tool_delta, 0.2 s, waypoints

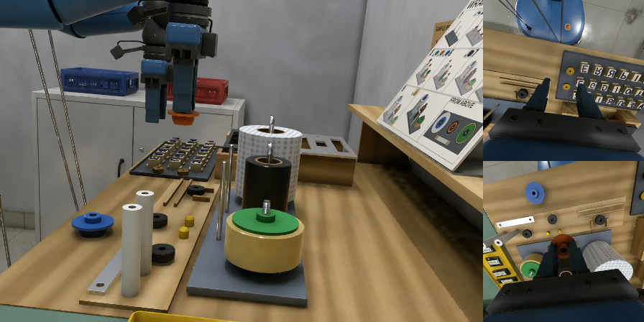R -86 94 744, 0 100 0, 7 0 100, 25. L -180 161 1021, 0 100 0, 7 0 100, 52. Base. Camera 303, 2 24 97, 100 -8 0

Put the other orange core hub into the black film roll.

R462492491500500500476 L500500500 B500500500
